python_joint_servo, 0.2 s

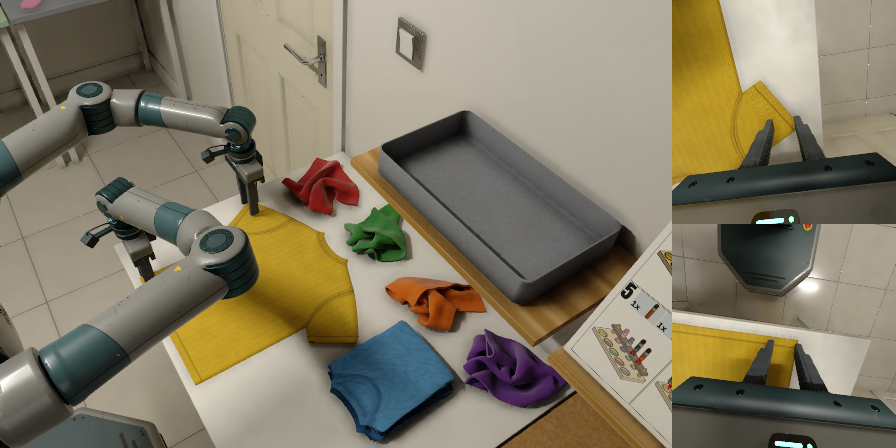R joints 94 -5 -99 108 -89 80 -68, 404 148 19, 0 0 -100, 0 100 0, 38. L joints 89 33 -93 77 89 -86 44, 716 238 20, 0 0 -100, 0 100 0, 38. Torso joints 579. Base. Camera 310 -815 1115, 37 58 -73, 84 -54 0
right.servo_j([1.645, -0.081, -1.734, 1.887, -1.560, 1.388, -1.178])
right.gripper.move(0.038)
left.servo_j([1.546, 0.577, -1.618, 1.346, 1.558, -1.505, 0.771])
left.gripper.move(0.038)
torso.move(0.579)
base.move(0.000, 0.000, 0.000)

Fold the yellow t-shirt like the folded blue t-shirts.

right.servo_j([1.644, -0.082, -1.736, 1.885, -1.561, 1.387, -1.178])
left.servo_j([1.543, 0.577, -1.618, 1.344, 1.556, -1.503, 0.770])
